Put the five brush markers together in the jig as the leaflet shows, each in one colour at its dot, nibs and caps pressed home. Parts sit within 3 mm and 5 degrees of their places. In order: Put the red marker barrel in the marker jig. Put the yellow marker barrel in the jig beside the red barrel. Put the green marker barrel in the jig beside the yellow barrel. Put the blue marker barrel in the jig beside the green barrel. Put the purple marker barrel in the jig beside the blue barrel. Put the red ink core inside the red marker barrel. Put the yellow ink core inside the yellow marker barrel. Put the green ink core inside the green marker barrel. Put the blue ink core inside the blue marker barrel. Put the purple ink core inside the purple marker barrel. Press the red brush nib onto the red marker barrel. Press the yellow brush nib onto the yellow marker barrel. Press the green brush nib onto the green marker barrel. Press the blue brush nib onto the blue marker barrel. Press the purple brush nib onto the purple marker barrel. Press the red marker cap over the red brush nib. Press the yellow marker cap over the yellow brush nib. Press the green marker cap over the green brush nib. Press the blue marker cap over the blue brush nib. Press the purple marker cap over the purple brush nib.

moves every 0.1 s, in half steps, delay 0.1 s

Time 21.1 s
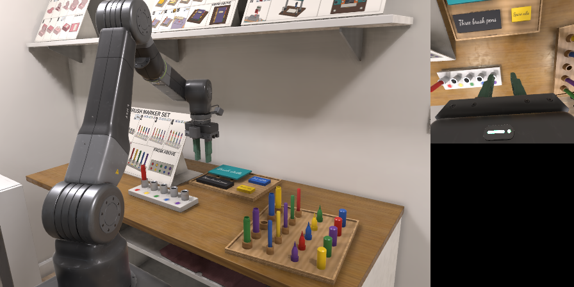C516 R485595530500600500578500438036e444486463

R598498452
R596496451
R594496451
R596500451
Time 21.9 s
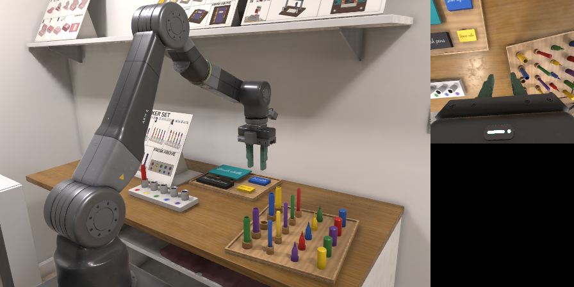C516 R528596511500600500578500438036e465490459

R560526469
R543530479
R527536485
R515546492
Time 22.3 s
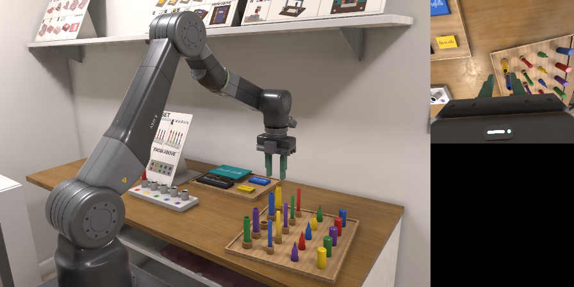C516 R540603505500600500578500438036e475495460

R505552495
R499552498
R499546498
R499536498
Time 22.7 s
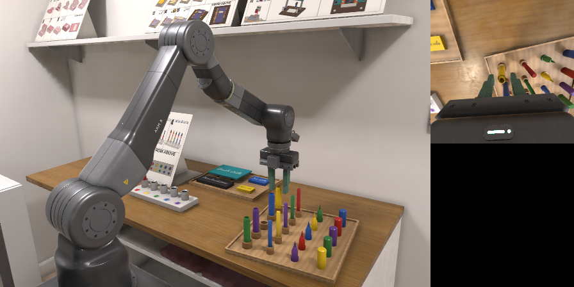C516 R541614504500600499578500438036e479500463

R499522498
R499510498
hold
R498498499
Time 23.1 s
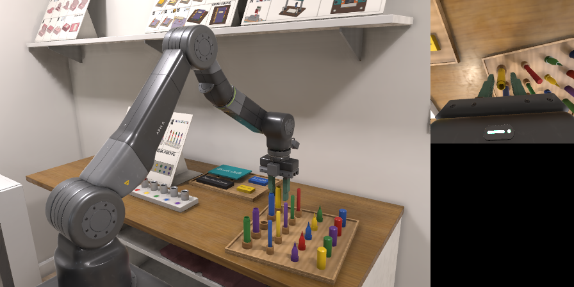C516 R542619504500600499578500438036e481502465

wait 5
R498498499
hold
R498500501
hold
R498498499
R499498498500500500494
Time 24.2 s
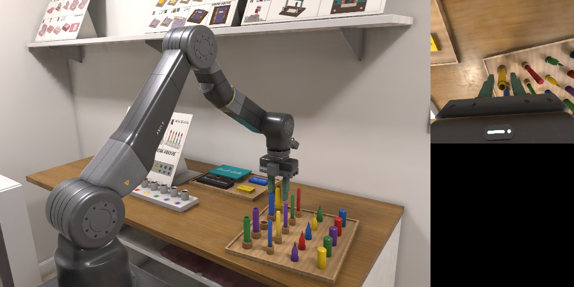C516 R541619504500600499578500438036e481502465

R496498499
R496498501
hold
R498498499500500500494
R498498499
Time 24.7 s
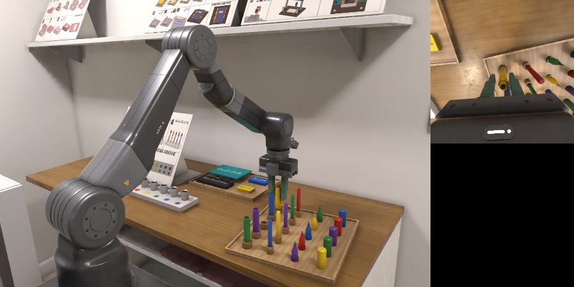C516 R541619505500600499578500438030e480502465

R498498499500500500494
hold
R498498499502500499494
hold
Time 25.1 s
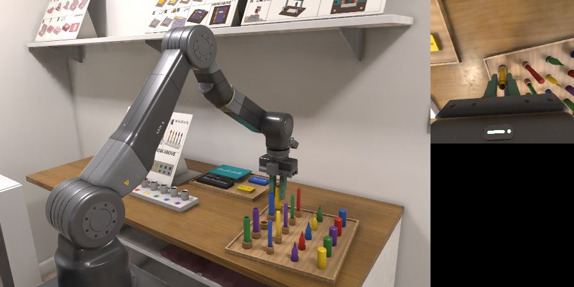C516 R541619505500600499578500438020e480502465

R498498499500500500494
hold
hold
R498490499
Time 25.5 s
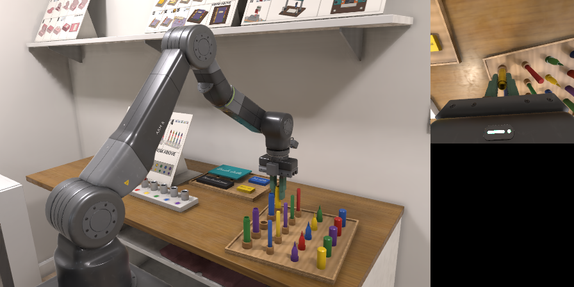C516 R541619505500600500578499438017e480502465

R499480498
R499466498
R496456499
R489450503
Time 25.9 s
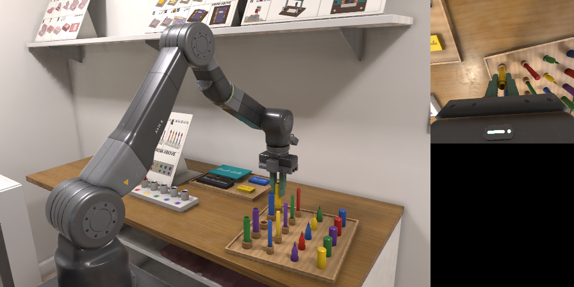C516 R541615505500600500578500438017e479500463

R481450507
R470452511
R458458516
R444464522
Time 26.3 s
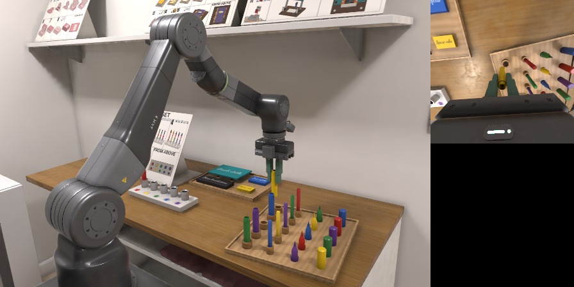C516 R537604506500600500578500438017e474495460

R430470529
R420480536
R412488542
R406496543
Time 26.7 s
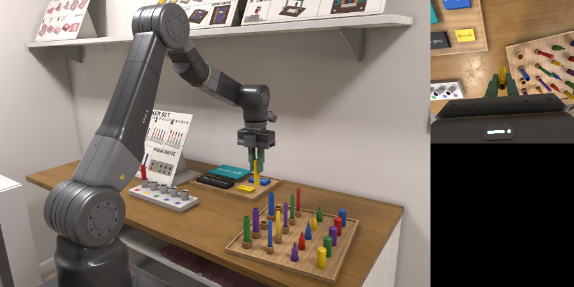C516 R523598513501600500578499438017e464490460

R400496541
R398498539
R399500537
R400496539
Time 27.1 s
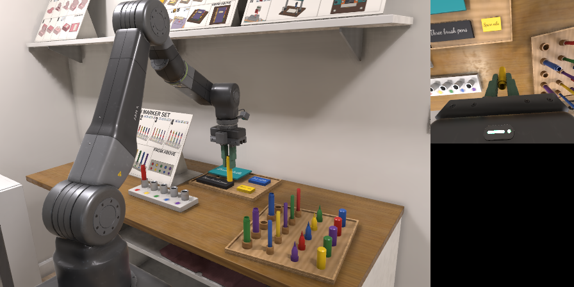C516 R501597522501600500578499438017e453487462

R402492540
R402494540
R403496538
R404496540
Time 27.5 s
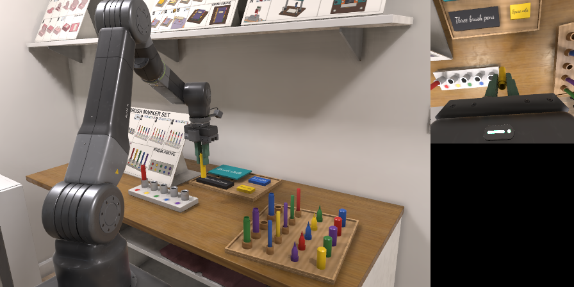C516 R479597531501600500578499438017e443486463

R406498541
R408500541
R408502539
R413502537
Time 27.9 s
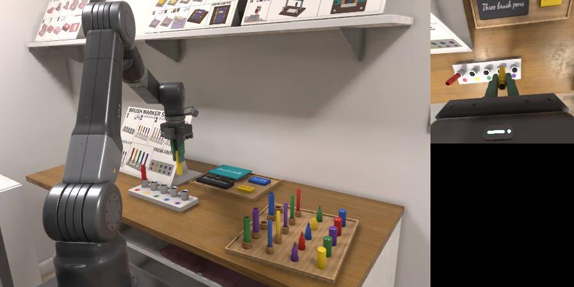C516 R458597540501600499578499438017e434487467

R421506532
R434510530
R446516523
R460520516
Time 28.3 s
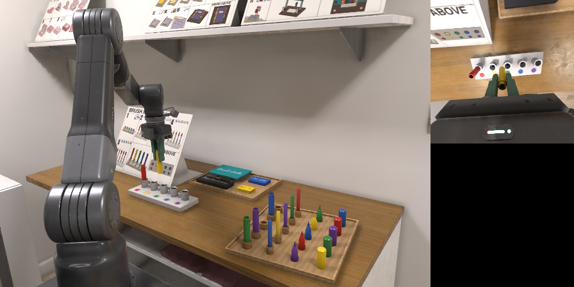C516 R441598549501600499578499438017e426490472

R472522511
R486520505
R496518499
hold
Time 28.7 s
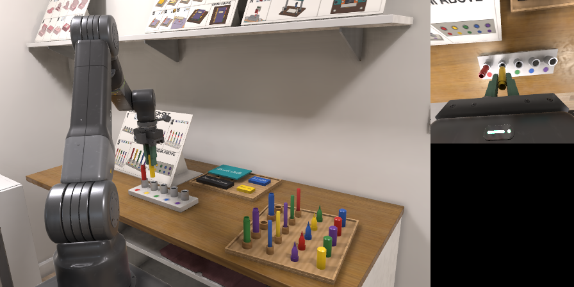C516 R434603552501600499578499438017e423493476

hold
R501498498
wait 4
R501498496
hold
R501498496
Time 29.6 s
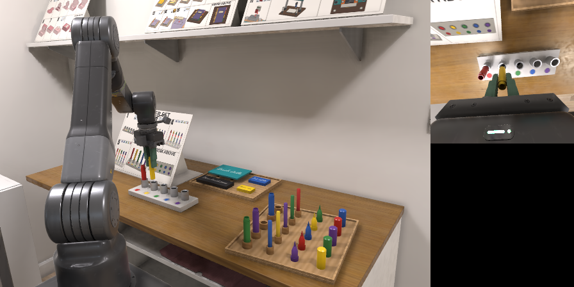C516 R434605552500600500578499438017e423494476

R501498496
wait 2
R501500496
R501502496
R501504498
R501506498
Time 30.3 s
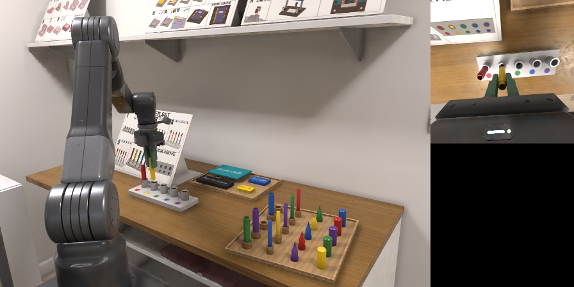C516 R434605551500600500578499438017e423494476

R501508498
R501508496
R501508496
R501508496
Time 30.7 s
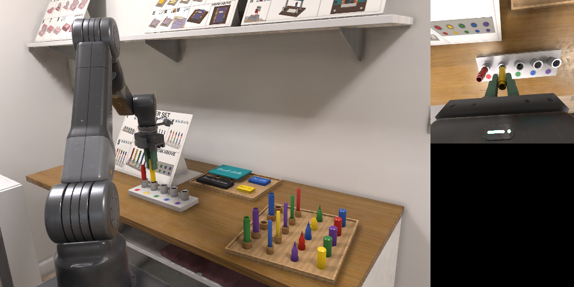C516 R434607551500600500578499438017e423495477

R501508498
R501508498
R501498498
hold
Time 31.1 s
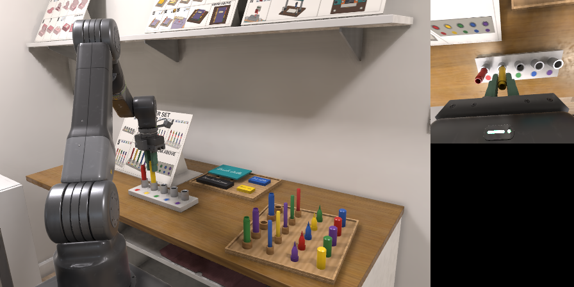C516 R435609551500600500578500438017e423495478

hold
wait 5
R499500498
R499502498
R501504496
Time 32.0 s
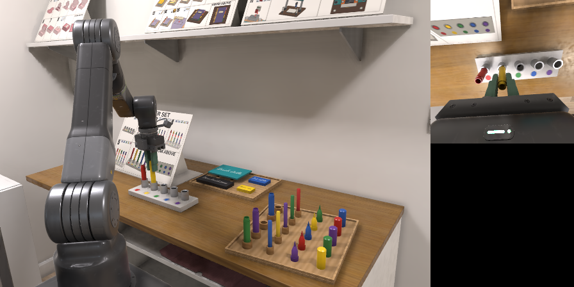C516 R434608552500600500578499438017e423495478

R499506496
R499508498
R499508498
R499506498
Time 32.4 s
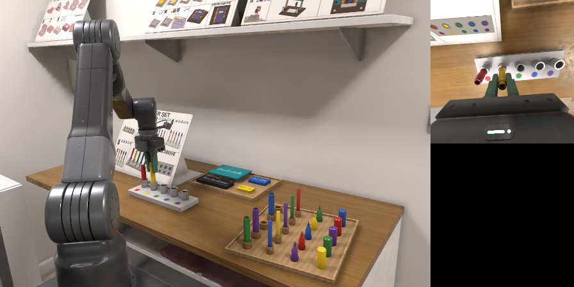C516 R434610551501600500578499438017e423496478

R499506496
R499508496
R499508498
R499508498
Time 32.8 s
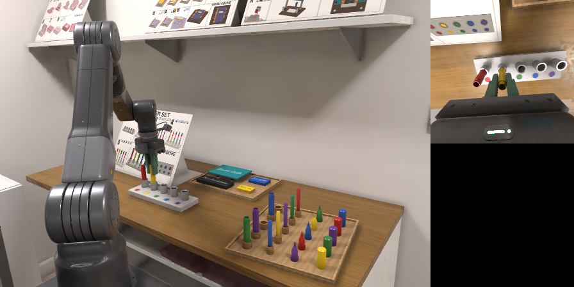C516 R434612552501600500578499438017e423496479

R499508496
R499508496
R499506496
R499504496
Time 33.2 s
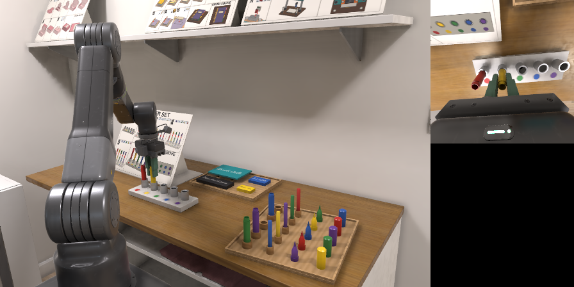C516 R434614552501600500578499438017e422497480

R499502496
R499502496
R499504496
hold
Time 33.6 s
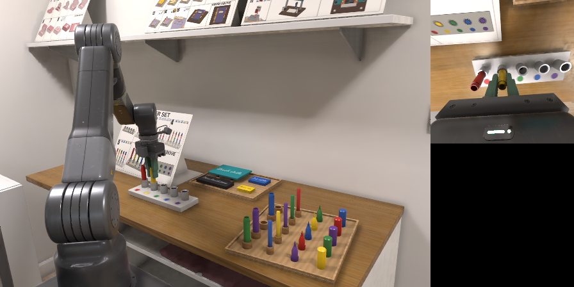C516 R434615552501600500578499438017e422498481

R501504496
hold
R501498498500500500500
hold
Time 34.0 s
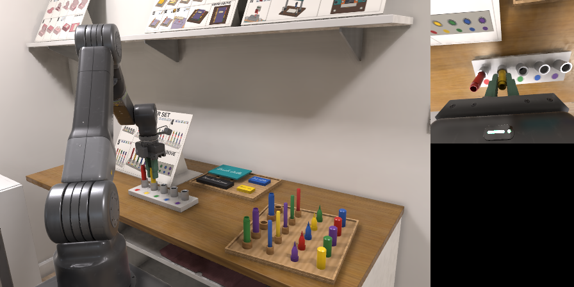C516 R434615552501600500578500438017e423498481

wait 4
R499498496500500500516
hold
hold
hold
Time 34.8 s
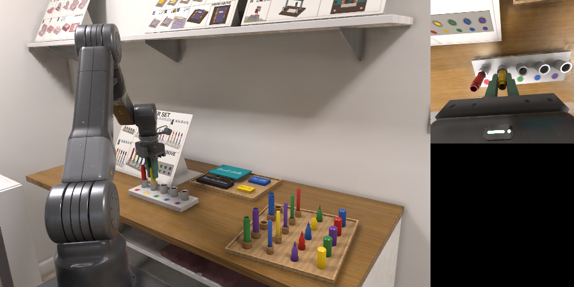C516 R434615551501600500578499438019e422498481

hold
hold
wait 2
R501490498
R501480496
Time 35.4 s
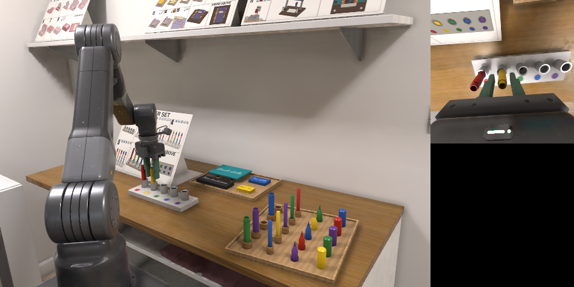C516 R434615551501600500578499438033e422498481

R501466496
R501456498
R502452499
R504452495
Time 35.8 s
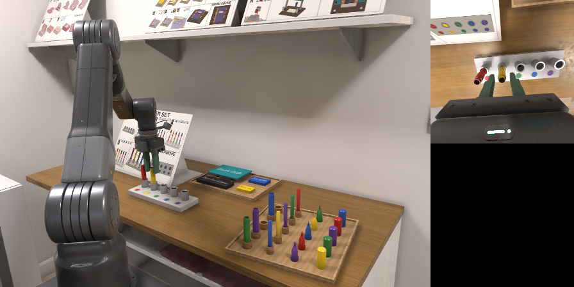C516 R434609551501600500578499438033e423495478

R508458486
R517464476
R529470462
R538472450
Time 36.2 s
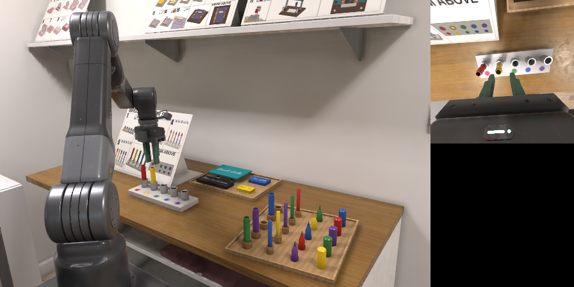C516 R436600549501600500578499438033e424491472

R548478436
R555482428499500502503
R561488421
R564492416
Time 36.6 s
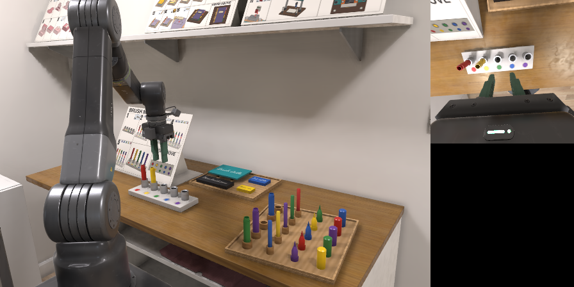C516 R447595536500600500578500438033e429484462

R567496414
R571496414
R571498416
R570500419
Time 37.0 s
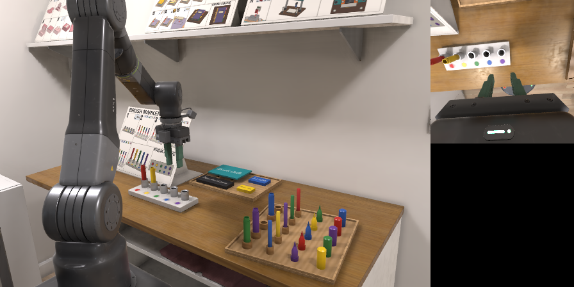C516 R462594518499600500579501438036e434478450

R568500419
R566498416
R564498416
R566498416
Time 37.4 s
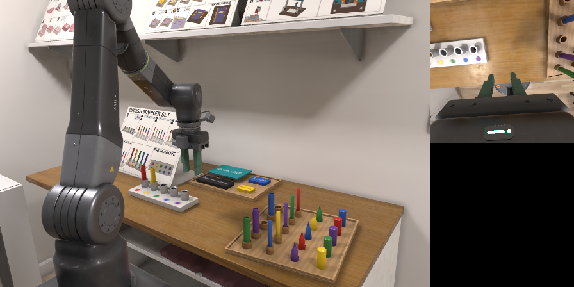C516 R477594500499600500578501438036e439475441

R566500416
R566500416
R567502414
R567506414
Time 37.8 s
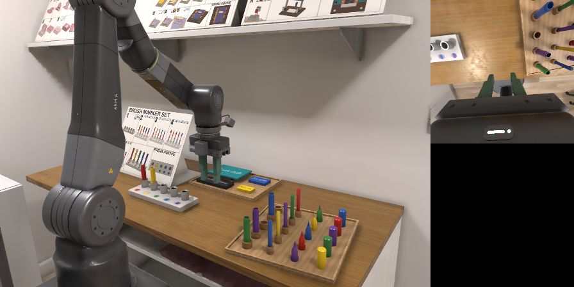C516 R491594482499600500578501438036e443474433

R565514422
R560520431
R551526443
R542530453
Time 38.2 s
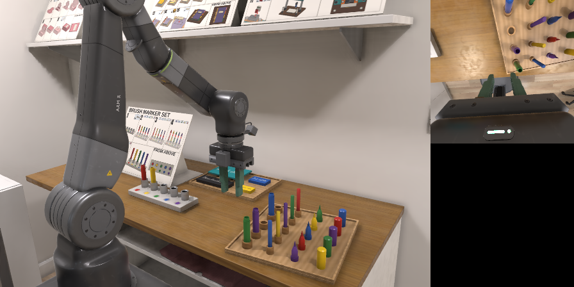C516 R505597464499600500578501438036e449474430

R530534467
R518538478
R508546488
R500550494
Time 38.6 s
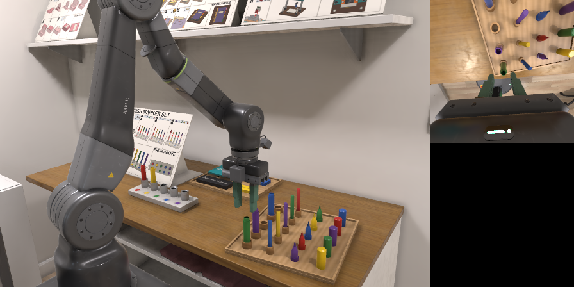C516 R512605457499600500578501438036e457477432

R497550497
R496546499
R498534499
R500520500
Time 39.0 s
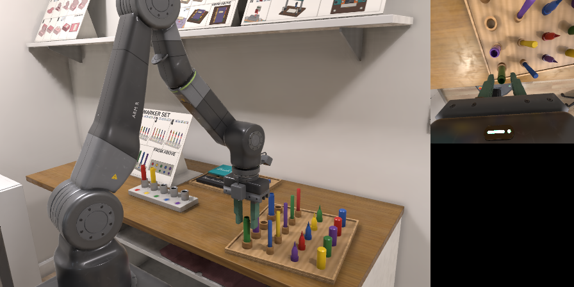C516 R512616456500600500578500438036e464481438

R498508499
R498502499
hold
hold
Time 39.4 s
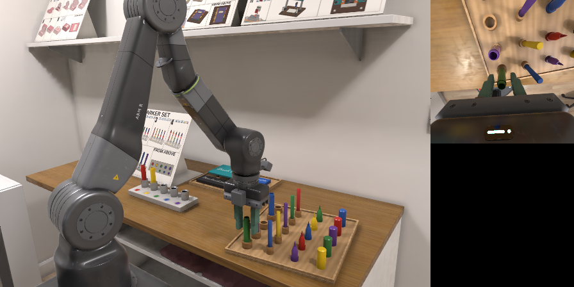C516 R513619456500600500578500438036e466482440

hold
hold
hold
R498500501
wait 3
R498498501500500500494
R497498503
hold
